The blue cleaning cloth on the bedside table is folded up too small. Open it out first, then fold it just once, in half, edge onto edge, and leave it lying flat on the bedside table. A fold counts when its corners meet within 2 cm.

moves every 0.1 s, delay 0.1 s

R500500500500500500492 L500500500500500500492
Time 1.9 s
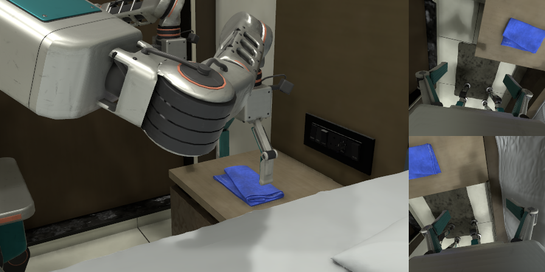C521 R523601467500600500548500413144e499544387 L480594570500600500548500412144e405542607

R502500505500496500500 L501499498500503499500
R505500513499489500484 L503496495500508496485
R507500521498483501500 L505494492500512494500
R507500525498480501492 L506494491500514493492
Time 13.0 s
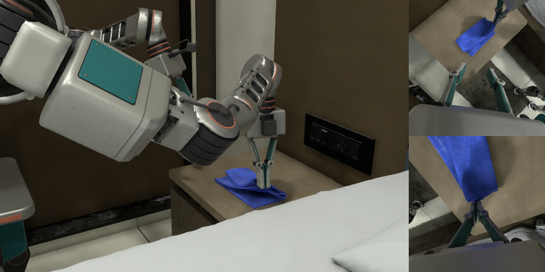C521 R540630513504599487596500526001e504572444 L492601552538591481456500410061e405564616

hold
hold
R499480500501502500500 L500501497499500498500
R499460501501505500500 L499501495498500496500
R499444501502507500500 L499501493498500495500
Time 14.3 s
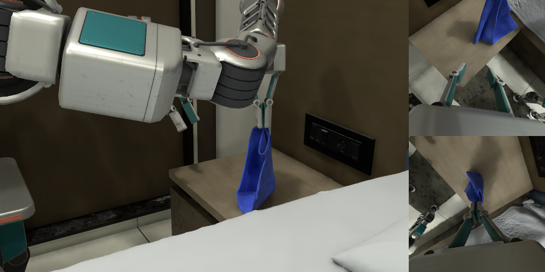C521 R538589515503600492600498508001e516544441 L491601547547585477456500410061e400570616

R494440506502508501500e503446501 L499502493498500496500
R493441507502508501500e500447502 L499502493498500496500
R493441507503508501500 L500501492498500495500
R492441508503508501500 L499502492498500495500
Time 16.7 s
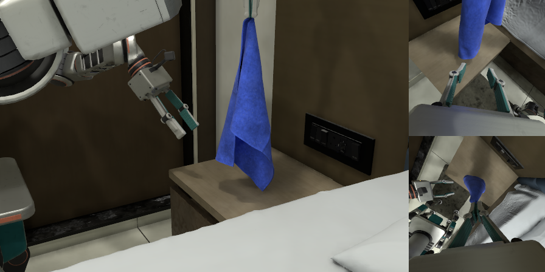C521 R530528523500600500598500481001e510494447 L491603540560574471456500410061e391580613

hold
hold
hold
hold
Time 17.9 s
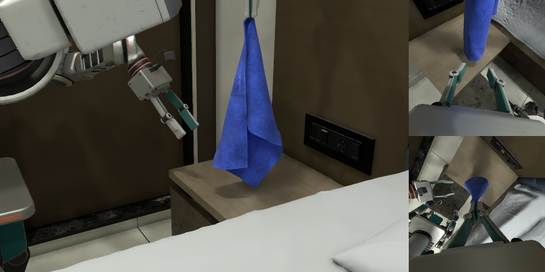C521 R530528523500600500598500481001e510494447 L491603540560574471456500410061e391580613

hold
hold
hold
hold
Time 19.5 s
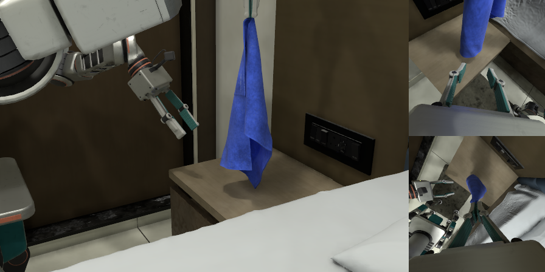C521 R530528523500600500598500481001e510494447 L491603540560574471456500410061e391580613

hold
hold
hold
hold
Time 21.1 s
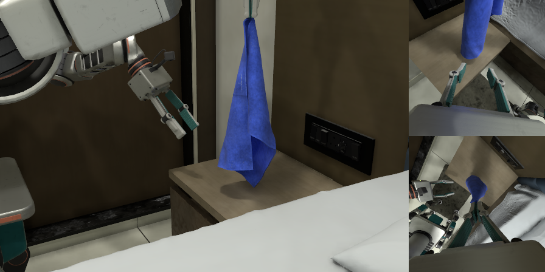C521 R530528523500600500598500481001e510494447 L491603540560574471456500410061e391580613

hold
hold
hold
hold
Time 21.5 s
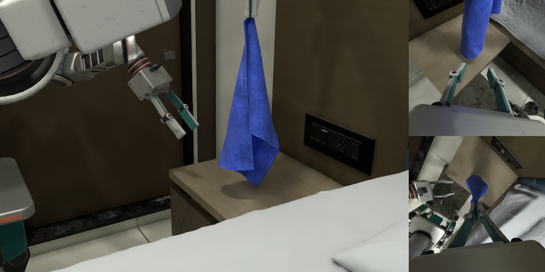C521 R530528523500600500598500481001e510494447 L491603540560574471456500410061e391580613

hold
hold
hold
hold
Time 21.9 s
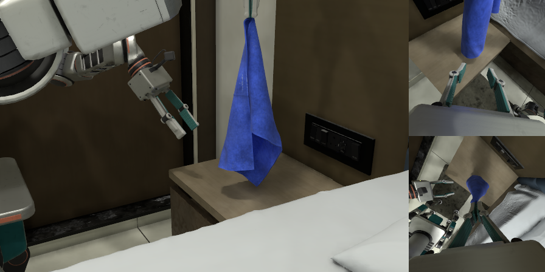C521 R530528523500600500598500481001e510494447 L491603540560574471456500410061e391580613

hold
hold
hold
hold
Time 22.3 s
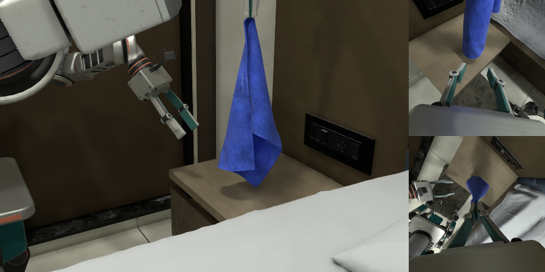C521 R530528523500600500598500481001e510494447 L491603540560574471456500410061e391580613

hold
hold
hold
hold
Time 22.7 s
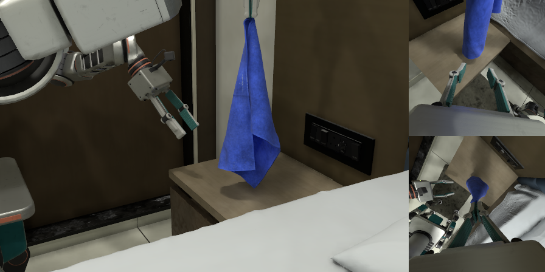C521 R530528523500600500598500481001e510494447 L491603540560574471456500410061e391580613

hold
hold
hold
hold
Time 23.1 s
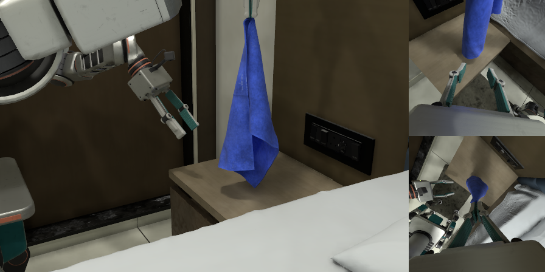C521 R530528523500600500598500481001e510494447 L491603540560574471456500410061e391580613

hold
hold
hold
hold
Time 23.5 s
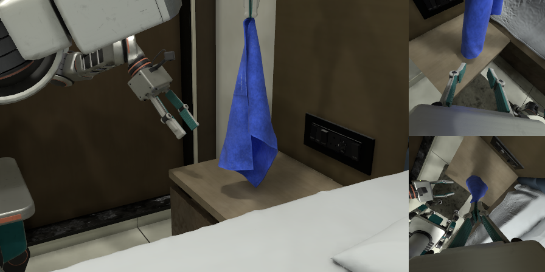C521 R530528523500600500598500481001e510494447 L491603540560574471456500410061e391580613

hold
hold
hold
R500500500500505500500e501503501
R500500500500511500500
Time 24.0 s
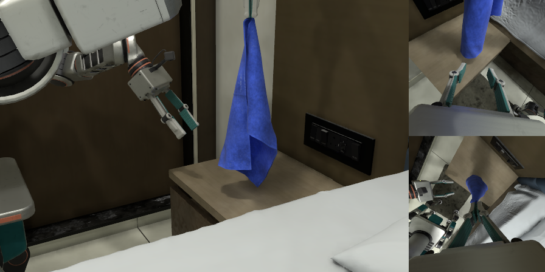C521 R530528523500600500598500481001e510494447 L491603540560574471456500410061e391580613

R500500500500517500500
R500499500500521500500
R500499500500525500500
R501500500500528500500
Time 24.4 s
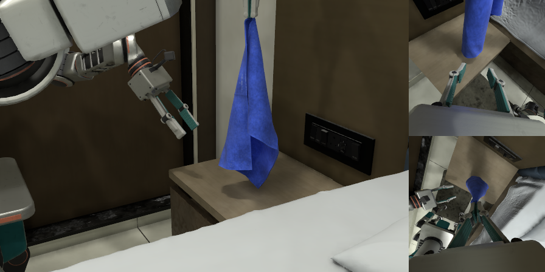C521 R530528523500600500594500465001e510493447 L491603540560574471456500410061e392580613

R501501500500532500500
R500499500501535500500e499494499
R499499500501538500500e501500499
R500500500500539500500
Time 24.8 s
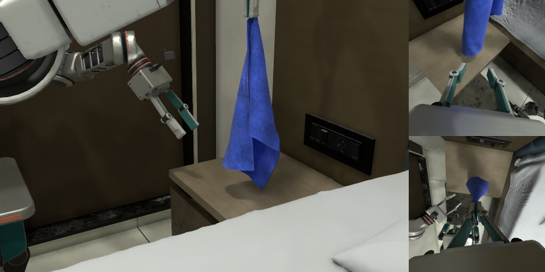C521 R530528523500600500575500434001e508489446 L491603540560574471456500410061e392580613

R500501500500541500500e500500500
R500500500500542500500e499497500
R500499500500543500500e500501500
R500499499500543500500e500500500
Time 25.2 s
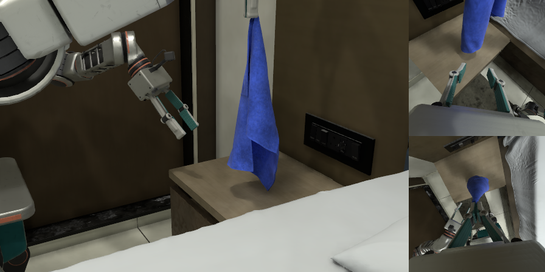C521 R530528523500600500530500405001e508489446 L491603540560574471456500410061e391580613

R500500500500543500500e500501500
R500501500500542500500
R500500500500540500500 L500499500
R500499500500538500500
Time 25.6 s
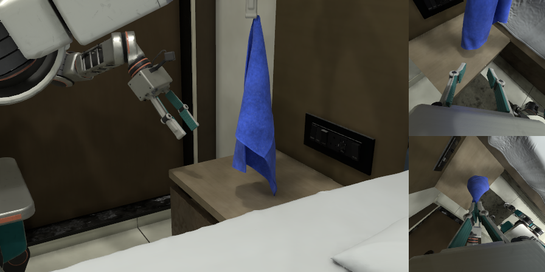C521 R531528523500600500481500402001e508489446 L491603540560574471456500410061e391580613

R500500500500535500500
R500500500500533500500
R500499500501529500500
R500499500501526500500e498494498
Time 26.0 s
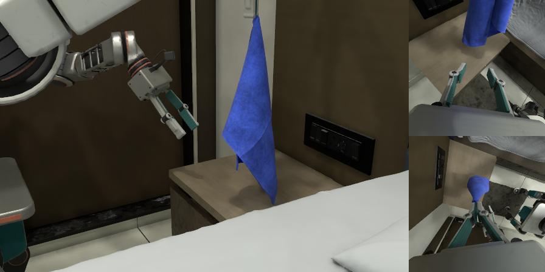C521 R530528523500600499443499418001e506484446 L491603540560574471456500410061e392580613

R500500500500522500500
R502502500500517500500
R501501501500511500500
hold
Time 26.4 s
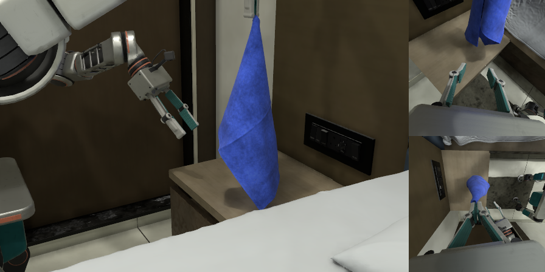C521 R531528523500600500424500435001e505482445 L491603540560574471456500410061e391580613

hold
hold
hold
hold
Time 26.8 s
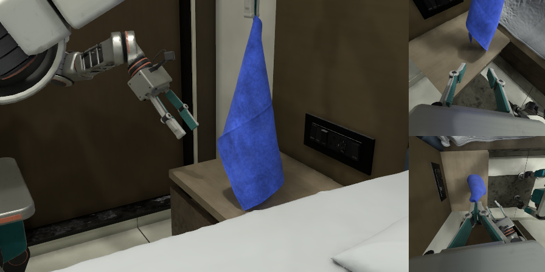C521 R531528523500600500422500437001e505482445 L491603540560574471456500410061e391580613

hold
hold
hold
hold
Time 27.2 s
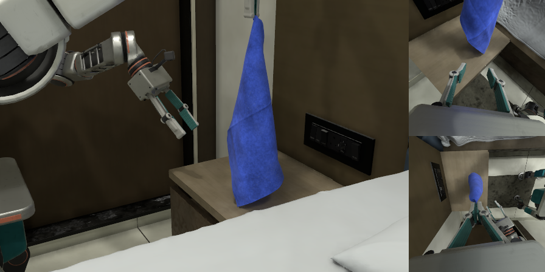C521 R531528523500600500422500437001e505482445 L491603540560574471456500410061e391580613

hold
hold
hold
hold
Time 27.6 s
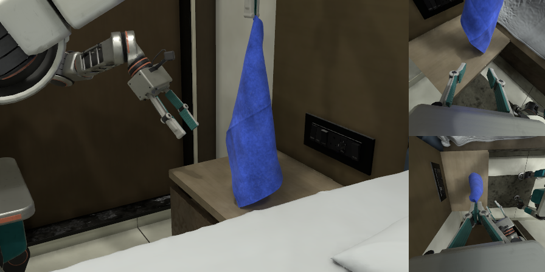C521 R531528523500600500422500437001e505482445 L491603540560574471456500410061e391580613

hold
hold
hold
hold
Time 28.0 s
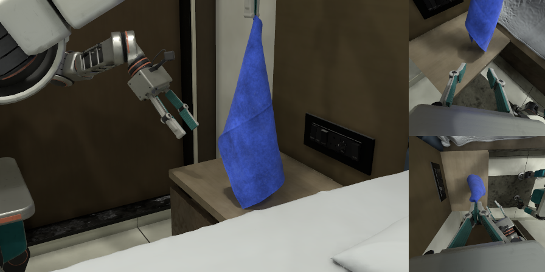C521 R531528523500600500422500437001e505482445 L491603540560574471456500410061e391580613

hold
hold
hold
hold
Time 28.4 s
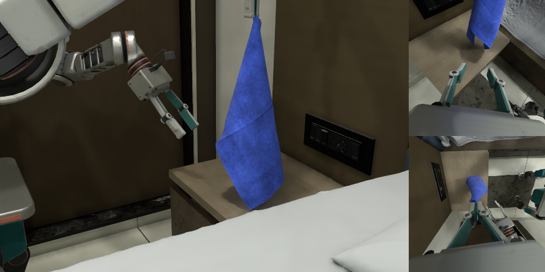C521 R531528523500600500422500437001e505482445 L491603540560574471456500410061e391580613

hold
hold
hold
hold
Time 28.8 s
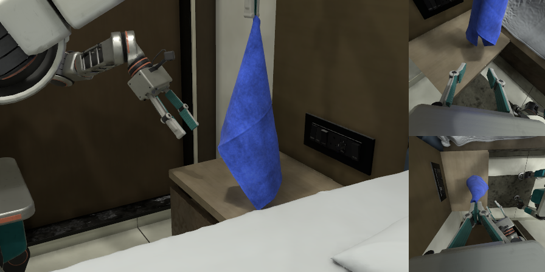C521 R531528523500600500422500437001e505482445 L491603540560574471456500410061e391580613

hold
hold
hold
hold
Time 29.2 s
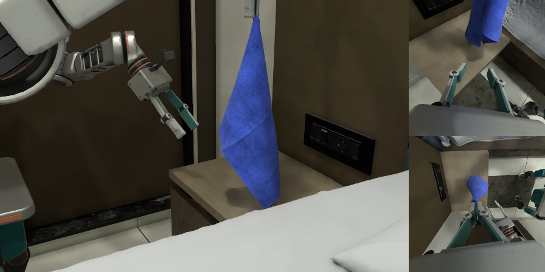C521 R531528523500600500422500437001e505482445 L491603540560574471456500410061e391580613

hold
hold
hold
hold
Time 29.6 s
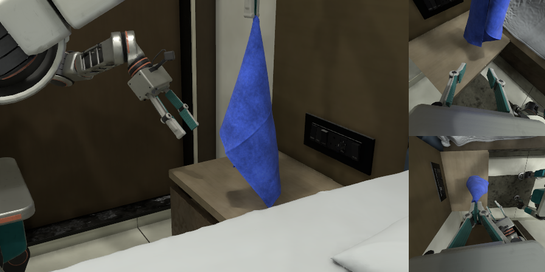C521 R531528523500600500422500437001e505482445 L491603540560574471456500410061e391580613

hold
hold
hold
hold
hold
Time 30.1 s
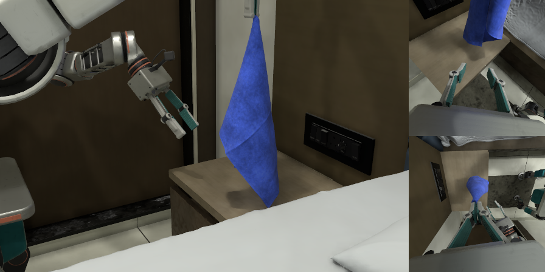C521 R531528523500600500422500437001e505482445 L491603540560574471456500410061e391580613

hold
hold
hold
hold
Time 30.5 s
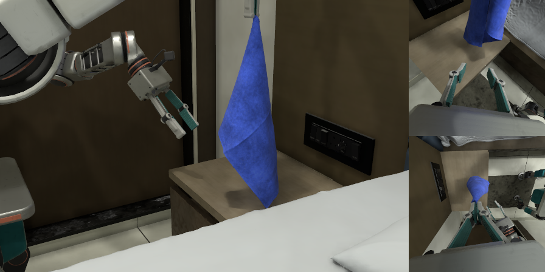C521 R531528523500600500422500437001e505482445 L491603540560574471456500410061e391580613

hold
hold
hold
hold
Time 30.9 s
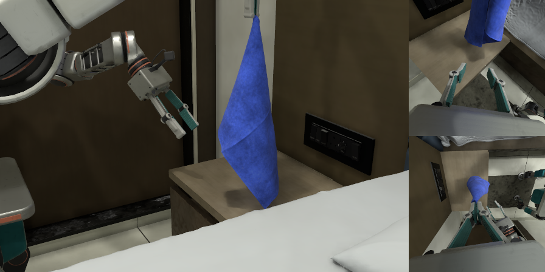C521 R531528523500600500422500437001e505482445 L491603540560574471456500410061e391580613

hold
hold
hold
hold
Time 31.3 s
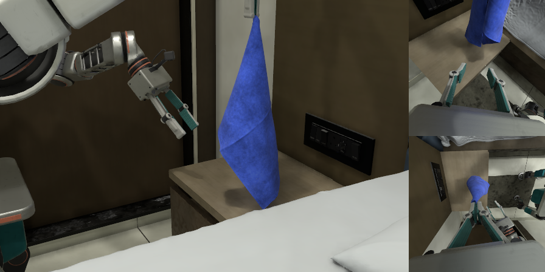C521 R531528523500600500422500437001e505482445 L491603540560574471456500410061e391580613

hold
hold
hold
hold
